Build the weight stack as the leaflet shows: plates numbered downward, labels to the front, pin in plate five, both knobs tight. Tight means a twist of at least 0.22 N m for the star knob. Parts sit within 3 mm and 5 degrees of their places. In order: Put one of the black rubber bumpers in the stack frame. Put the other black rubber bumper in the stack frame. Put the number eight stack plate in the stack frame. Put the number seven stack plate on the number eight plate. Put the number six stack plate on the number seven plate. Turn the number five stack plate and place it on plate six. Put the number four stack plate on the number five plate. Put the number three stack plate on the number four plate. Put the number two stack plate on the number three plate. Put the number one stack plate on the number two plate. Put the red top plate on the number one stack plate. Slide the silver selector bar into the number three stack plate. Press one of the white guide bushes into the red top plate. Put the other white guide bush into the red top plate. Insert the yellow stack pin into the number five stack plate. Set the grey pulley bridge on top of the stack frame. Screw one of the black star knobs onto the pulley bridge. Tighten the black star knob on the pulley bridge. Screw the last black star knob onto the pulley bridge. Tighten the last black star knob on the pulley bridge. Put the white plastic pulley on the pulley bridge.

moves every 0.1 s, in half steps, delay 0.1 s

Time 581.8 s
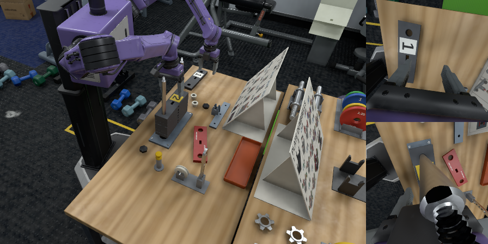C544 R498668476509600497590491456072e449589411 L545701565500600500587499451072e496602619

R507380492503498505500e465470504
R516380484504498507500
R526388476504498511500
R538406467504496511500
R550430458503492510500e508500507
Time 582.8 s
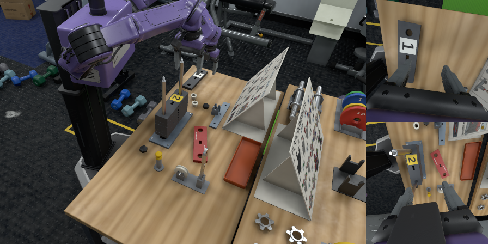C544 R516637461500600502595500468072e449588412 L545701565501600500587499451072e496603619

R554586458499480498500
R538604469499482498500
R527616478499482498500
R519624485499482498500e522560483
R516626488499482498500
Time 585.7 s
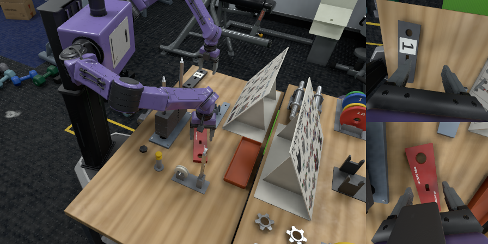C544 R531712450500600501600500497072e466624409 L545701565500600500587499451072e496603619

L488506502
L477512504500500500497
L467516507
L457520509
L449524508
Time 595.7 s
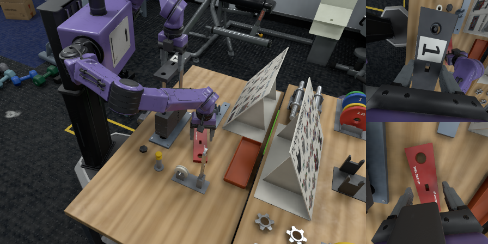C544 R531712450500600501600500497072e466624409 L499639472500600501590500457058e476573552

L499512503
L498512501
L498510501
L497508502
L497504502
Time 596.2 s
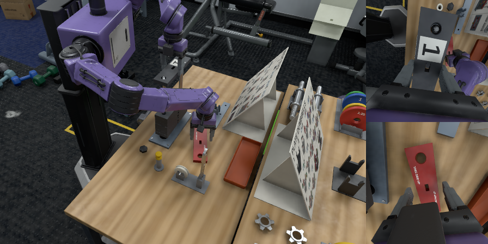C544 R531712450500600501600500497072e466624409 L499643472500600500590500457058e477573552

L498498504
hold
hold
hold
L497494502
L497500502499500498500e506502503
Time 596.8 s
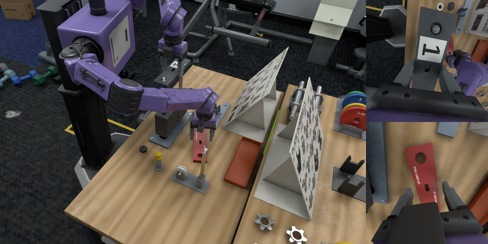C544 R531712450500600501600500497072e466624409 L499645473500600501590500457058e477574552

L497508502498500497500
L497514502498500497500
L497520502497500495500
L496526500497500495500
L496528500497500495500
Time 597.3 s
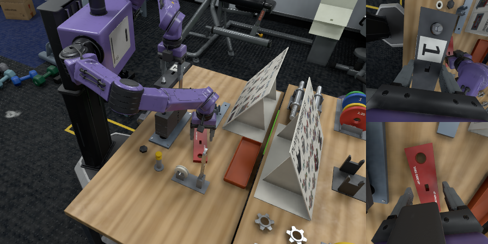C544 R531712450500600501600500497072e466624409 L499649472503600498590497457058e478574552

L497530502499500494500
L497532502499500494500
L497534502
L497536502498500497500
L495540503
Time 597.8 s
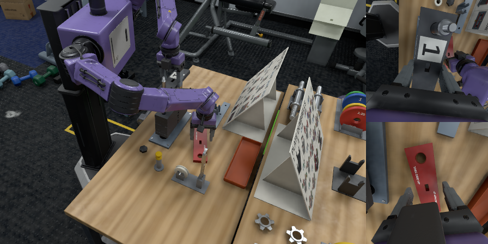C544 R531712450500600501600500497072e466624409 L499659472507600497590492457058e478575551

L495544503
L495546503501500497500
L495550503e518522487
L495552503
L495548503e526528490
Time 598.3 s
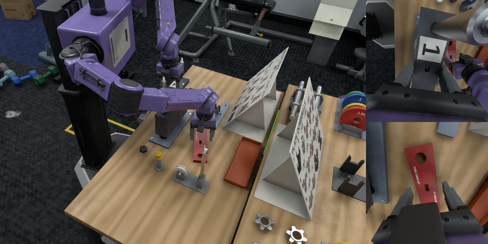C544 R531712450500600501600500497072e466624409 L499671472508600496590491457058e481579548

L495544503
L495532503
L495524503e515518494
L494516501
L497510502
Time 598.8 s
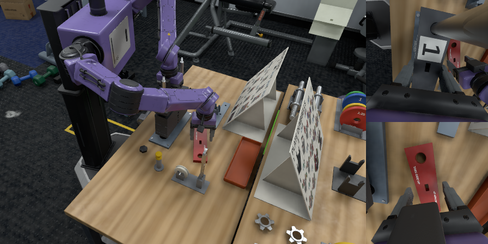C544 R531712450500600501600500497072e466624409 L499680472509600496590491457058e484582546

L497502502e512510500
L497498502
hold
hold
hold
L497502502498500501514
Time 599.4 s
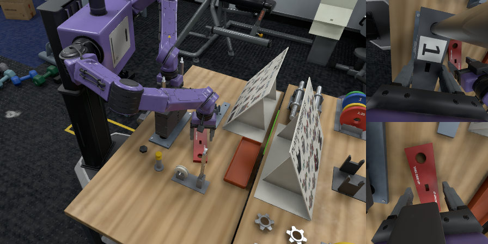C544 R531712450500600501600500497072e466624409 L499681472508600497590491457058e486585546

hold
hold
L498502501
hold
hold
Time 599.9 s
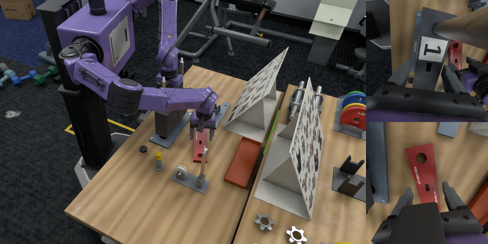C544 R531712450500600501600500497072e466624409 L499682472508600496590491457072e486585546

hold
L498494501
L498486501
L498474501
L495466503
L484462509
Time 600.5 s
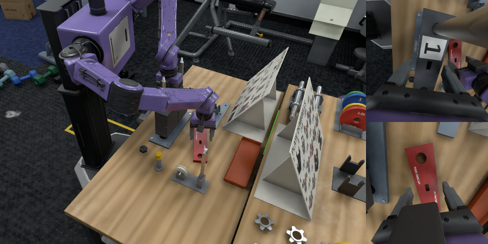C544 R531712450500600501600500497072e466624409 L499679472508600496590491457072e486584547

L469464518
L449470527
L434480538
L428488548500504500500
L436494557501506502500
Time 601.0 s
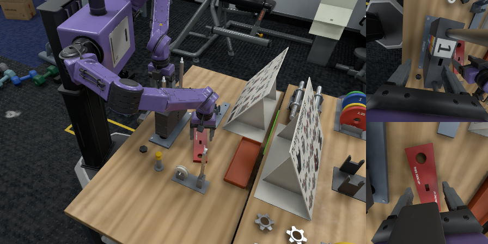C544 R531712450500600501600500497072e466624409 L487672479508600496590491457072e480575553

L458498568502514503500
L486500580505520504500
L516502592506528506500
L536504599507532508500e549510594
L548506599507536508500
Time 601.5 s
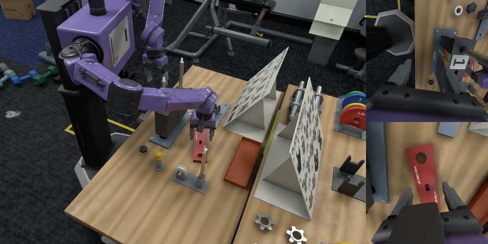C544 R531712450500600501600500497072e466624409 L484672494506600497583493445072e481571564

L555508596507536505500
L560510585509536500500
L567512572510536497500
L574516561509538492500
L582518555510538490478e525530543
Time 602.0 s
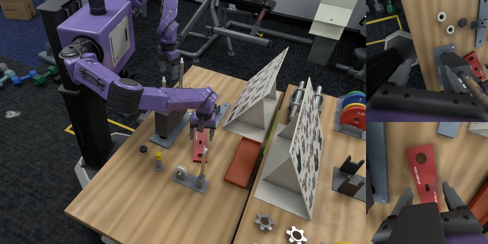C544 R531712450500600501600500497072e466624409 L498674514504600501562498422072e490577586

L584520551509538488500
L585518548509536488500
L579516545509532488500
L568512539507528489500
L551510529506522490500
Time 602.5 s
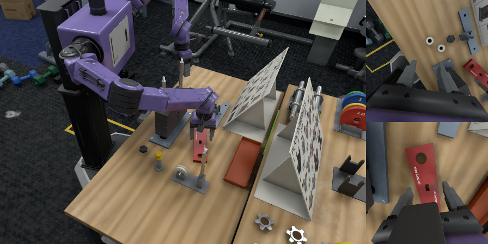C544 R531712450500600501600500497072e466624409 L514677524512599505542499409050e494582593

L537506520503516494500
L519504510
hold
hold
L500500500
hold
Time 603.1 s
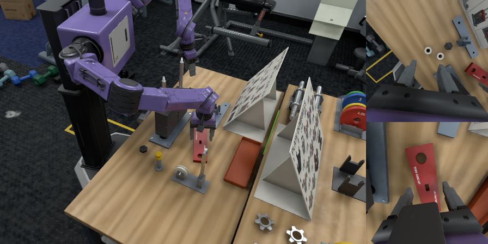C544 R531712450500600501600500497072e466624409 L520679527516599505533500406050e495584596

hold
hold
hold
L501500497
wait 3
R500502500
R498504501
R498508501
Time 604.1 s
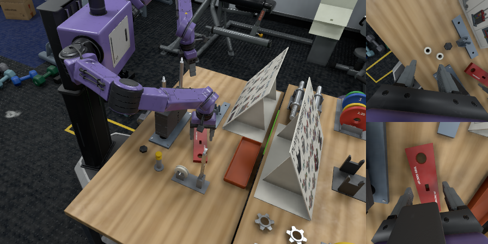C544 R531712450500600501600500497072e466624409 L520679527516599505533500406050e495584596

R499512503
R499516503
R499518503
R498520501
R500522500
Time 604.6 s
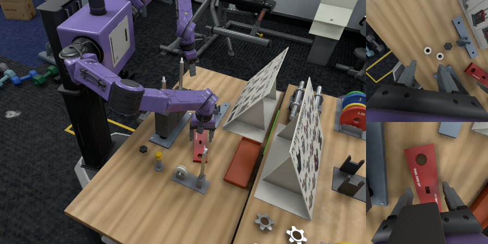C544 R531715450500600501600500496072e467626409 L520679527516599505533500406050e495584596

R500520500
R500518500
R500512500
R500508500
hold
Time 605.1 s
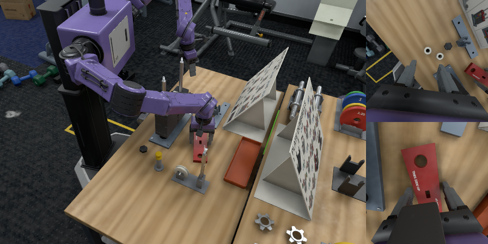C544 R531719450500600501600500497072e467627410 L520679527516599505533500406050e495584596

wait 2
R500500500500500500460
R500500500500500500460
R500500500500500500460
hold
R500500500500500500460
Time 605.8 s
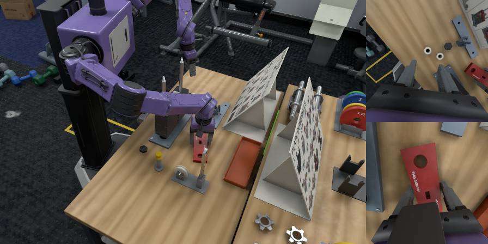C544 R531719450500600501600500496057e467628410 L520679527516599505533500406050e495584596

R500500500500500500490
R500500500500500500490
R500500500500500500490
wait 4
R500494500
R500488500
R500474500
R500458500
R499438503499502498500
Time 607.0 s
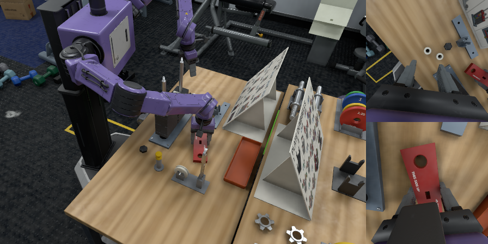C544 R531718450499600501600501497058e467627410 L521679526516599506533500406050e495584596

R498418504499504498500
R498404504499506498500e485460490
R499392503499510498500
R499384503500512500500
R498374504500514500500
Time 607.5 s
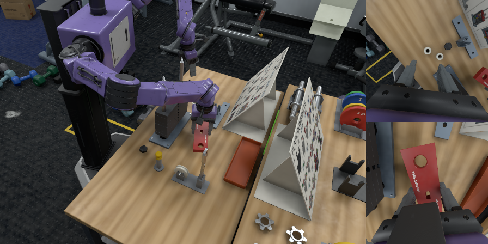C544 R530701450500600501600500492058e464619408 L521679526516599506533500406050e495584596

R497368506500514500500e481444499
R497368506499516498500 Le502504503
R497368506499516498500
R499370505499516498500
R496368509500516500500
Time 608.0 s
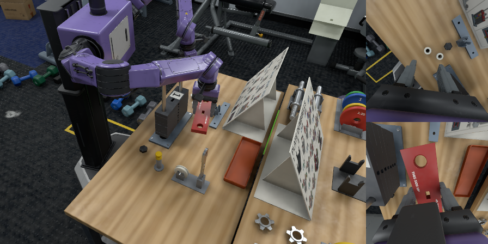C544 R530671451501600501598500479058e459605408 L521679526516599506533500406050e496585596

R494370513500516500500
R487372517500516500500e484446521
R481374523499518498500
R471382530499518498500
R460394539499518498500
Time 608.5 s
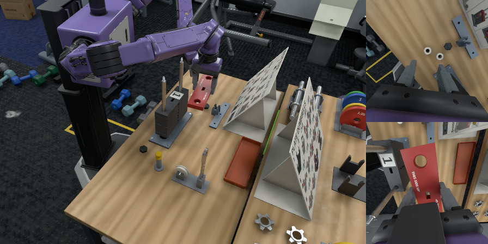C544 R527647454501600501594500467058e456595411 L521679526516599506533500406050e495585596

R445416552498514501500
R432438559498512501500e469460511
R424460564500508500500
R421476563500506500500
R427488553
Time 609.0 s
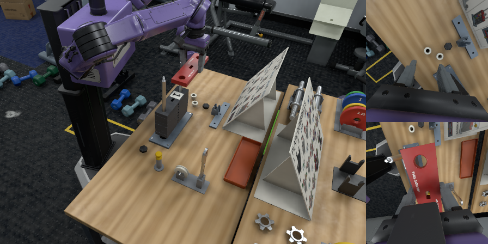C544 R514634466501600501591499458058e449585414 L521679527516599506533500406050e496585596

R433494545500502500500
R446496535
R458496527
R469496518
R478494510
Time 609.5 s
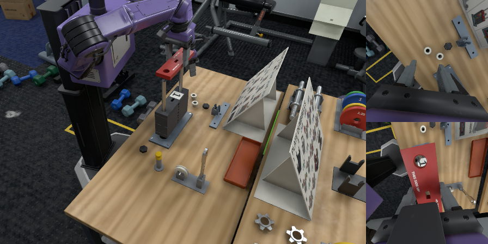C544 R501634474501600501590499457058e443581414 L520679527516599506533500406050e496585596

R487492505
hold
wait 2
R498496501498500501500
R498502501
R498508501e507510496
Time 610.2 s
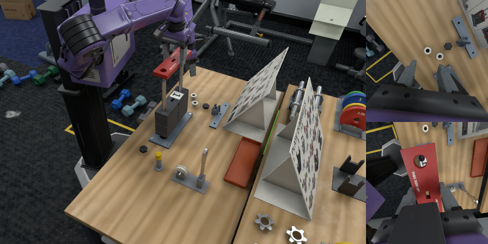C544 R500635475501600501590500456058e442580414 L520679527516599506533500406050e496585596

R498514501
R498520501
R498526501498500501500
R498530501
R498530501
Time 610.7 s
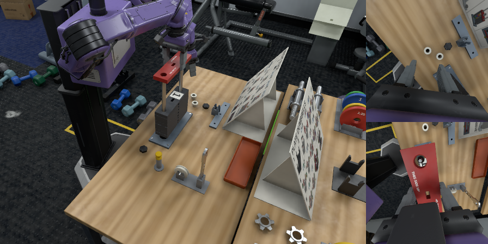C544 R500641475501600501590500457058e445583412 L520679526516599506533500406050e495585596

R498530501497500499500
R496530500498500497500
R496530500497500495500
R496530500496500493500
R497530499
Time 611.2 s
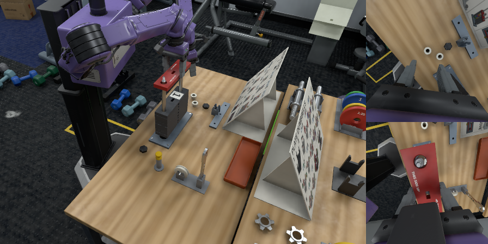C544 R500649475502600500590498457058e446585411 L521679527516599506533500406050e495585596

R498532501495500496500
R498532501495500496500e510514494
R497534502497500495500
R497536499498500497500
R497540499498500497500
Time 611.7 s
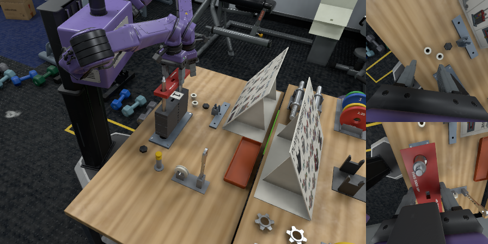C544 R500658475506600497590493457058e448588411 L521679527516599506533500406050e495585596

R497544499
R497546499
R498546501
R498542501
R496536500
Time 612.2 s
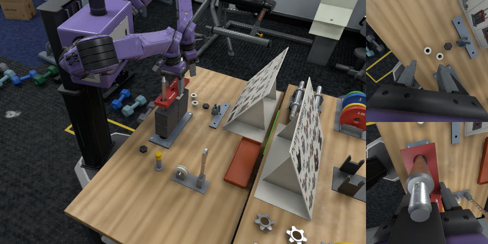C544 R500671475508600497590491457058e452592410 L520679527516599506533500406050e495585596

R496524500
R497512502
R497504502
hold
hold
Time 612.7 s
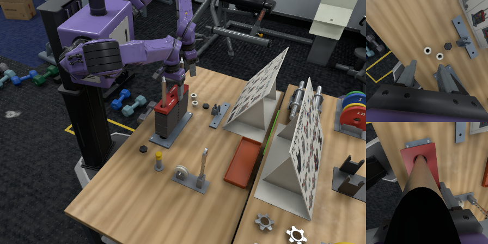C544 R500677475508600497590491457058e454593411 L520679527516599506533500406050e495585596

hold
hold
hold
R498490501
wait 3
R498494501
hold
R498496501
R500496500
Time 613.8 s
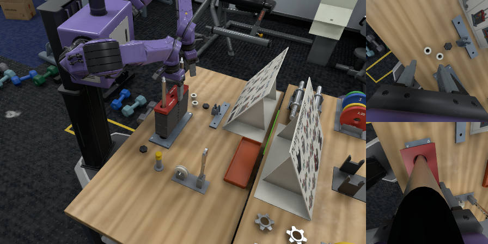C544 R499677475508600497590491457058e454593411 L520679527516599506533500406050e495585596

hold
hold
hold
R498500501500500500514
hold
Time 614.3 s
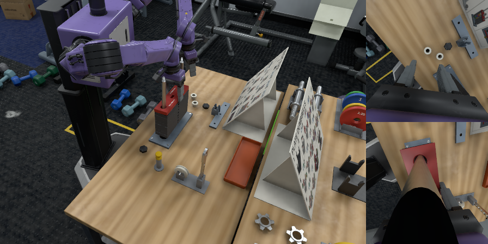C544 R500677475508600497590491457071e454594410 L520679527516599506533500406050e495585596

hold
hold
R499502498
hold
hold
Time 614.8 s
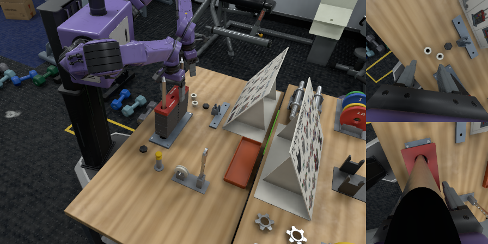C544 R499678475508600497590492457072e454594410 L520679527516599505533500406050e495585596

hold
R500494500e501502497
R500486500
R498470501
R495454503
R492432507e476474502
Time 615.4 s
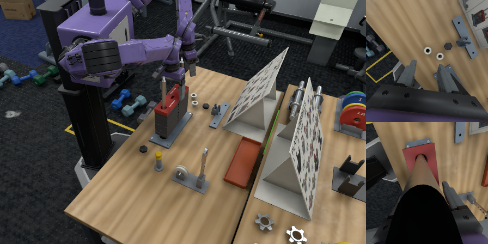C544 R499673475508600497590492457072e452592410 L520679527516599506533500406050e496585596

R492414507
R495398503
R501388497500502504500e466468505
R510382490504504507500
R520386479505506509500
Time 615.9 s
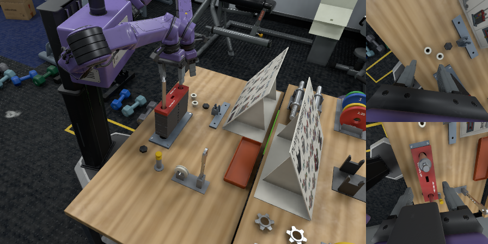C544 R498654475507600497590492456072e446586411 L520679527516599505533500406050e496585596

R528404468505510509500
R529428458505516509500
R529458449504526507500
R525482442502532503480e490504490
R522502434499538503500
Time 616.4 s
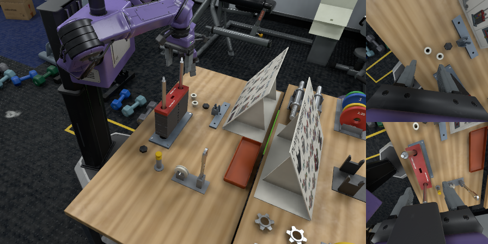C544 R504636467501600501584499445072e442582412 L520679527516599505533500406050e495585596

R520512431498540501500
R520516431500540500500
R521516433499540498500
R521516433499542498500e490514483
R520518431500542500500
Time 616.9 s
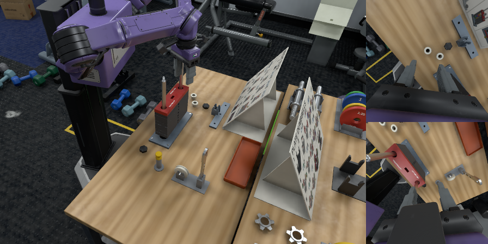C544 R509639452501600501563500423052e438585408 L520679527516599505533500406050e495585596

R520520431500542500500
R522518430500542500500
R521518433497540499500
R520516431497540499500
R521516433498540501500e500512491
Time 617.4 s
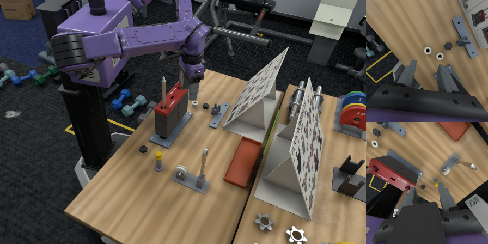C544 R515643435501600500533500405052e437587405 L520679527516599505533500406050e496585596

R520516431500542500500
R522518430500542500500
R522520430499542498500
R523524432499542498500
R523528432499540498500
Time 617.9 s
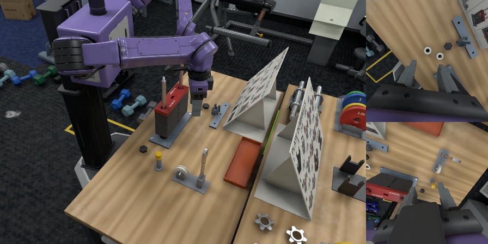C544 R520648420501600500500500400052e438590403 L520679527516598505533500406050e496585596

R527532430500540500500
R527536427500540500500e521520497
R527538430500540500500
R524540433499538498500
R520540442497534499500
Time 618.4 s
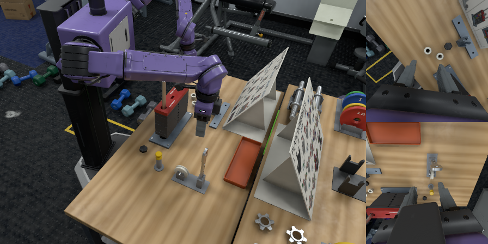C544 R526656404501600500470500405052e442594403 L520679527516598505533500406050e495585596

R518542455497526499500
R514542471499518498500
R507540484
R502530492
R498520497
